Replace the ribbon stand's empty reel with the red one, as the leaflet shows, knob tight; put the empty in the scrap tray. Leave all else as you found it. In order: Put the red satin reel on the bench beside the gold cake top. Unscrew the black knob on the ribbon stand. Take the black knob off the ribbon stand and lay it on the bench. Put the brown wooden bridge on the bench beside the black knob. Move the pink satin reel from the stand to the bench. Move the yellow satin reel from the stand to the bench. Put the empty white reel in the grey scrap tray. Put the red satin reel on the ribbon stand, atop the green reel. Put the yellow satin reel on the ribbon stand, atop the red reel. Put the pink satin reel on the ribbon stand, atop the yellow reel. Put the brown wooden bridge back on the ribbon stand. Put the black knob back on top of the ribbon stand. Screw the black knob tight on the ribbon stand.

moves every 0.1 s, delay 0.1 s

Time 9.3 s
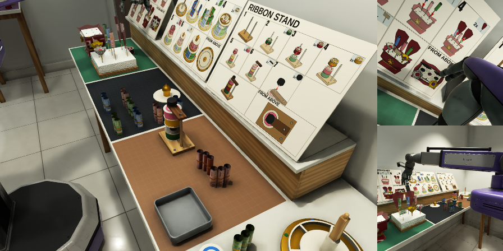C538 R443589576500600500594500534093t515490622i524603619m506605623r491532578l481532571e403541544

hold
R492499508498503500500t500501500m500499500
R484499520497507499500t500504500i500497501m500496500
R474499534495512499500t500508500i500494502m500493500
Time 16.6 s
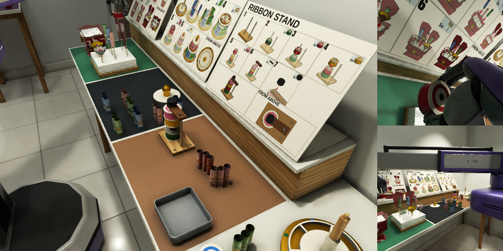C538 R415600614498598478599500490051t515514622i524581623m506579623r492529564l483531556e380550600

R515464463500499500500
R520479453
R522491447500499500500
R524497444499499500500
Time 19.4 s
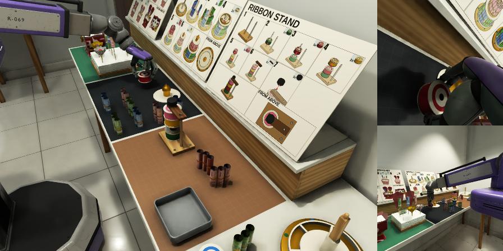C538 R456643518500597477600500499051t515514622i524581623m506579623r492529564l483531556e409586512

R500514499
hold
hold
hold
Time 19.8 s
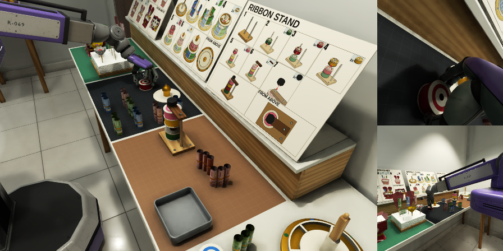C538 R456651518500597477600500499051t515514622i524581623m506579623r492529564l483531556e410592512

Rt500506499i500498500m500496499r500500499
R500499499500501500500t499500500i500501500m500499500r500500501l500500501
Rt500499500m500501500r499500500l499500500
Ri500501500r500500499l500500499
Rt500499500i500501500m500501500r500500499l501500500
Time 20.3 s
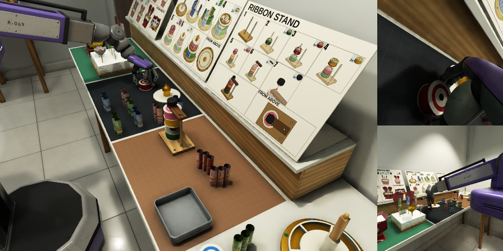C538 R456650518500597477600500498054t515513622i524582623m506581623r492529564l482531556e410592512

R499496500t500499500i500502500m500501500l501500500
R499487499t500495500i500505500m500505500r500500501l500500501
R499475499t500492500i500509499m500510500r499501507l500499505
R500462499501506499500r499501506l500499508
R500452499501513498500l500500506
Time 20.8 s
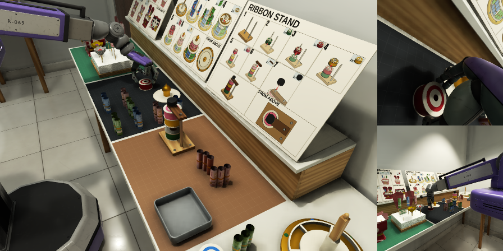C538 R456646518500597477600500498064t515508622i524587623m506586623r492529566l483531557e409588512

R502445495501520498500i500501500r500500506l500501508
R503444491501524498500r500500505
R506444484502528497500r500500505l500501506
R509447477501531496500r500501502l500501502
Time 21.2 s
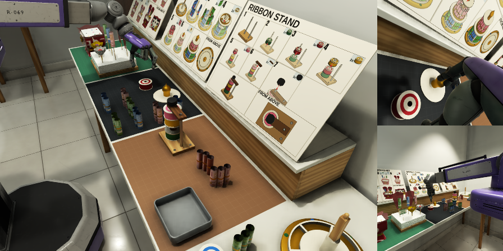C538 R456625517497598480597498474072t515504622i524591622m506591623r492530575l482531566e411572515

R512453469501532496500r500501502l500501502
R514462464501533497500l500501502
R516471458501534497500
R517478453501534496500
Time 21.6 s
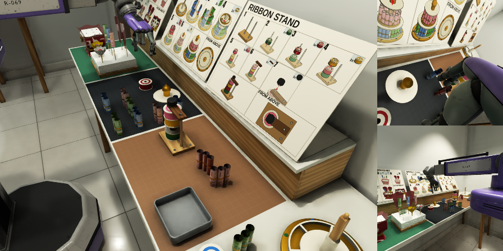C538 R460607506494599485577494436073t515504622i524591622m506591623r492531578l482532569e419557514

R518485447501533496500l500500501
R519490444501531497500
R521495444501530497500
R522498444501529497500
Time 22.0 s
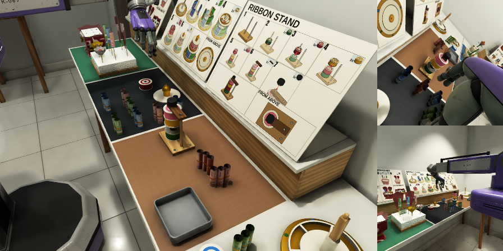C538 R467600487493599490541494409072t515504622i524591622m506591623r492531578l482532570e434552504

R522499444501528497500
R521500443501528497500
R521499443500528497500
R521499444500528497500
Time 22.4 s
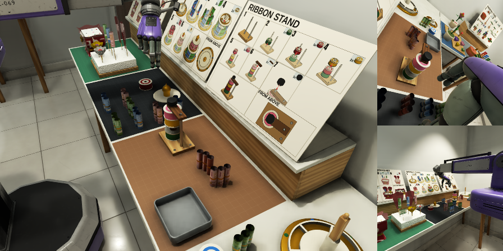C538 R476600465494600495503495400072t515504622i524591622m506591623r492531578l482532570e451551488

R521499445501528497500
R521500445501528496500
R519505449501527497500
R516510455501525497500
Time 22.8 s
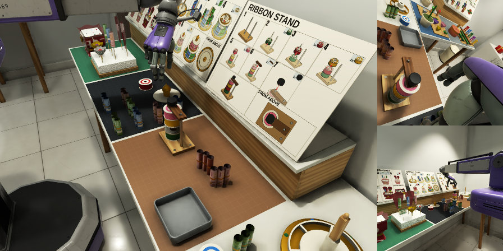C538 R485600444497600499464498407072t515504622i524591622m506591623r492531578l482532570e468551468

R510516469500518498500
R504519484500511499500
R500514495
R499505498500501499500
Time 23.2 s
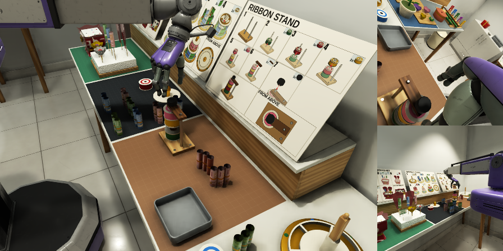C538 R490606431500600500441500419072t515504622i524591622m506591623r492531578l482532570e479555454

hold
hold
hold
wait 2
R499499501
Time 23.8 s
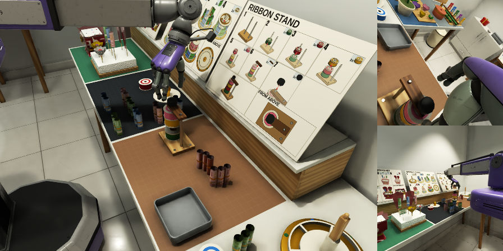C538 R490607430500600500440500420072t515504622i524591622m506591623r492531578l482532570e478556454

hold
hold
hold
R499508500500502500500t500502500i500498500m500498500
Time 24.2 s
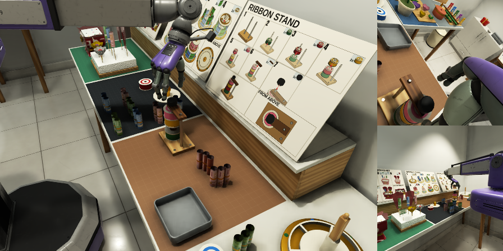C538 R490607431500600500440500420072t515504622i524591622m506591623r492531578l482532570e478556454

R500515501500504500500t500505500i500495501m500495500
R500516501500508500500t500508500i500492501m500492500
R500512500500511500500t500510500i500490500m500490500
R499511499500509500500t500509500i500490500m500489500
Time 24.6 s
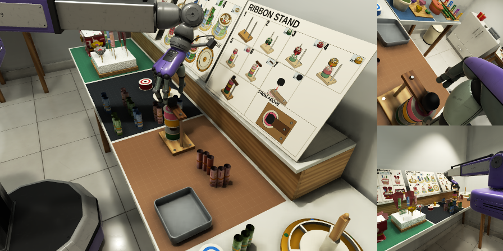C538 R490613431500600500434500425061t515510622i524585623m506585623r492531578l482532570e480560454

R499511499t500507500m500495500
R499508500t500505500i500499500m500496500
Rt500501500i500499500m500499500
Rt501505498i499493499m500492498r500500498l501500499
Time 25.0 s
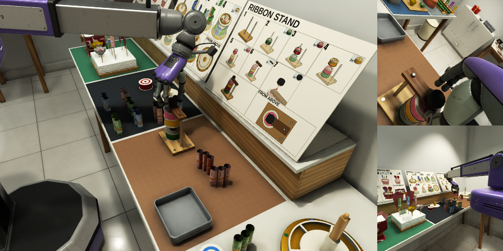C538 R490617431500600499430500429044t515518622i524578623m506577623r492531578l482532570e482564452

Rt500496500i500498500m500499500r499500500l500500501
Rt500499500
Rt500501501i501499501m500500501
Rt500505500i500494500m500495500
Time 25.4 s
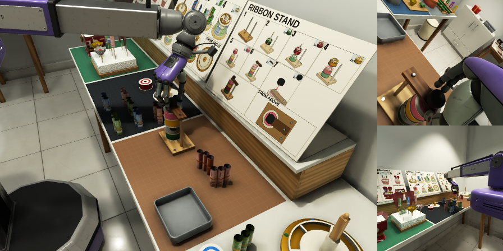C538 R490617431500600499430500429043t515517622i524575623m506575623r491531579l482532571e482564453

Rt500506500i500492500r500500499
Rt500506500i500491500m500495500
Rt500505500i500492499m500495500
Rt500505500i500497500m500495500
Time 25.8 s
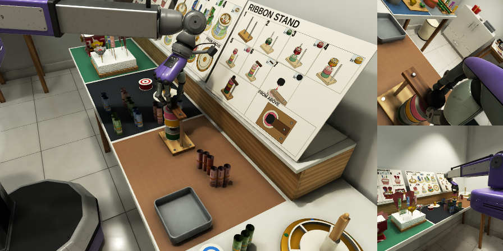C538 R490616431500600499430500429029t515524622i524567623m506569623r491531579l481532571e482564453

Rt500500499m500495500
Rt501514496i498491498m500494498r500500498l501500499
Rt503530488i497481495m500486494r501499496l502499497
Rt504536484i497478494m499483492l502499496
Rt503532486i497480494m499485493r500499496l502499496
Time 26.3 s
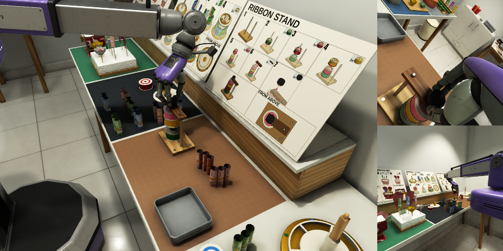C538 R490617431500600499430500429024t516527622i524565623m506566623r492531577l482531569e482564452

Rr500499496l502499496
R499498500500488500500m500485493r500499496l501499496
R498498500501466500500t504535483i497478493m500482492r500499496l501499496
R498499500500448500500t505539480i496476492m501480490r500499496l501500497
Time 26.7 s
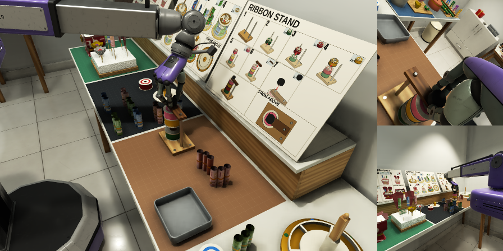C538 R490617431500600500438500422023t515527622i524565623m505566623r492529573l484530563e481564453

R498499500500440500500t505542477i496474491m501478489r500499496l501500497
R498499500500439499500r500499496
R499499500500438499500t506542476r500499496l500500498
R499498499500439499500t511542476i489481493m493476488r500500496
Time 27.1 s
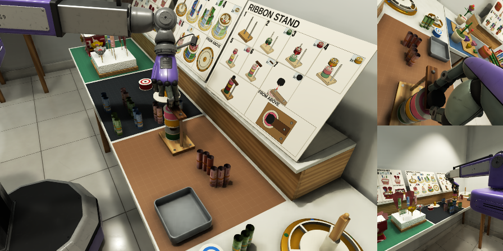C538 R490617431500600501513501401020t510528621i532559622m512567623r492528569l484530560e461564456

R498498499500439499500
R498498498500440499500t515542476m495475487r500500497l500501499
R497498497500442498500i495475491m504478489r500500497
R498498497500442498500t506540477i496473490m505480490l500501499
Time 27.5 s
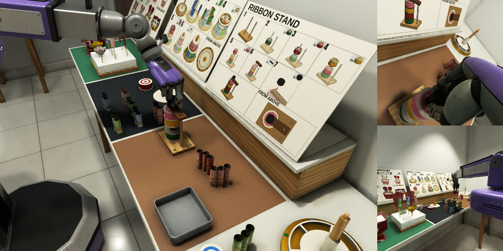C538 R490617431498600501583502444021t518529621i523565623m502564622r492528566l483530557e442564446

R499498499500442499500
R499498501501441499500
R499498501501441499500m493478488r499501498
R499498500501440499500t509541477i488478492m493476488
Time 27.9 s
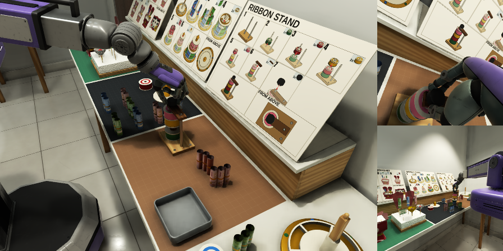C538 R490617430499600499598501520020t513528621i532560622m512567623r492528564l483531556e439564429

R499498500501439500500
R500497499502438500500t509541476r500500499
R501497499502439501500
R500497499501439501500i488479491m503480489
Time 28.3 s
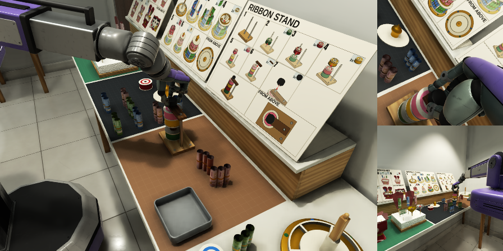C538 R490617431500600499551501586017t519529621i531559622m502564622r492529564l483531556e452564414

R500497499501439501500
R500497499501439501500t504540477i488476490
R499497500501440501500
R499497500500448501500
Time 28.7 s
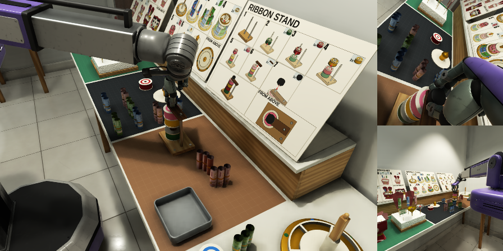C538 R490617430501600500470500596020t519529621i529562623m508566622r492529564l483531556e474564410

R499497499500469502500
hold
Rm497478490
hold
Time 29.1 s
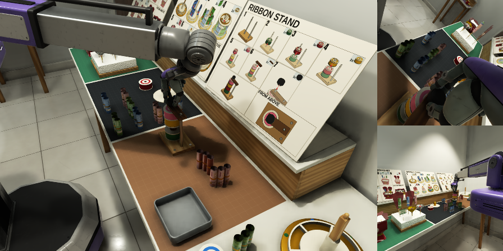C538 R491617431500600501437499578021t519529621i528563623m508566622r492529564l483531556e486565416

Rt504538479m498478489
Rt503530486i493477492m501482492r500500498l501500500
Rt502529486
R500495500t503533483i493475490m502480490r500500499
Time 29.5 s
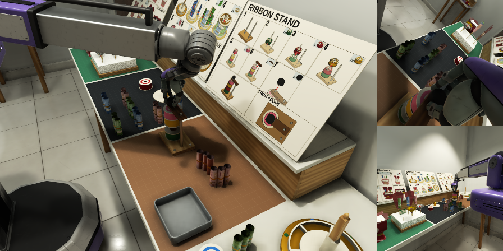C538 R490617430499600500437499578020t519530621i527563623m504566622r492529564l483531556e486565416

Rt503537480i493472489m501478489l501500501
R499496500t503539478i492471488m501477488
R499495500500500499500
Ri494471489m505478488
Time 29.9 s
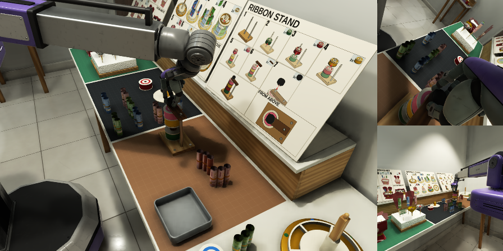C538 R490617430499600500437499578018t519530621i524564623m499563621r492529564l483531556e486565416

R501495501t502534483i496475491l500500501
Rt500515495i498489497m503491496
Rt499500500i499500500m497499500r500500499l501500500
R500495500500501500500m497500500r500500499l501500500
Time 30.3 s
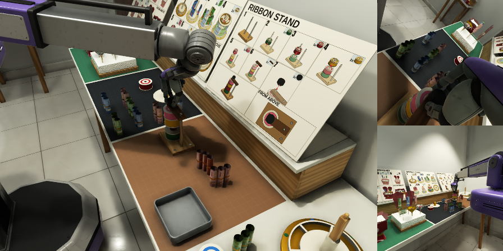C538 R490617430500600500437500578021t520529621i524565623m502564622r492529564l483531556e486565416

Rt499500500i499500500r500500499
R500497501500501500500t499500499m499500499r499500500
R500498501500501500500t498498499i499500499m500502499r500500503l500500502
Rt497495499i500505499m500508499r499501504l500499504
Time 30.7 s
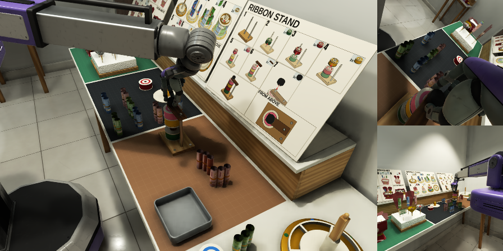C538 R490616430500600500438500579025t520527622i524568624m499565622r492528564l483531556e486564416

R500498500500502500500t495491500i500508499m502512501r500501505l500500508
R500499500500506500500t496493501i500509499m504510501l500500506
R499499499500513500500t498497501i500504500m505505501r499501508l500502509
R498499499500529500500i500500501m505500500r499501507
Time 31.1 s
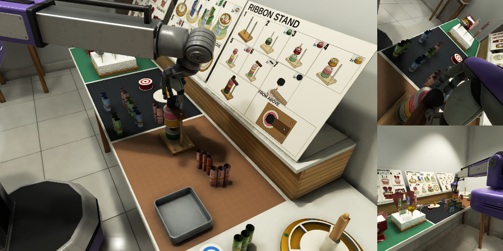C538 R491616431499600500443500582043t515519622i524576622m502577623r492529570l483530562e485564415

R499499500500545499500m503498500r499502506l500501505
R499499500500555499500t500501500
R499499500500559500500i500499500r500501501l500501502
R498498500501559499500l500501502
